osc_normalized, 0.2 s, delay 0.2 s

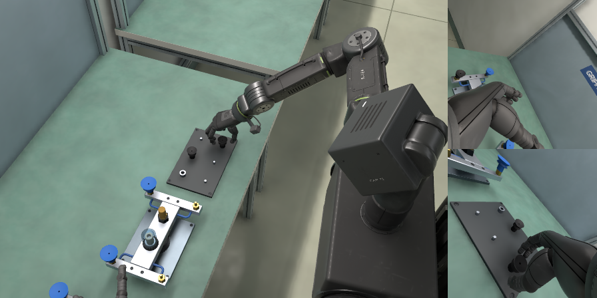R 420 -415 858, 0 0 -100, 98 19 0, 42, tips 13 12 104, 20 66 105, 5 67 105, -8 34 56, -18 33 51. L 501 178 1135, 63 -77 -6, -69 -60 41, 81, tips 13 10 103, 18 -89 104, 3 -89 105, -11 -90 102, -24 -88 86. Base. Camera 219 430 1942, 14 -59 -79, -97 -24 1

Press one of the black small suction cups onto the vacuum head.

[0.000, 0.000, 0.000, 0.000, 0.000, 0.000, 0.27, 0.000, 0.009, 0.000, 0.000, -0.015, 0.000, 0.000, -0.012, 0.000, 0.000, 0.000, 0.000, 0.000, 0.000, 0.000, 0.000, 0.000, 0.000, 0.000, 0.000, 0.000, -1.00, 0.000, 0.000, 0.000, 0.000, 0.000, 0.000, 0.000, 0.000, 0.000, 0.000, 0.000, 0.000, 0.000, 0.000, 0.000, 0.000, 0.000, 0.000]
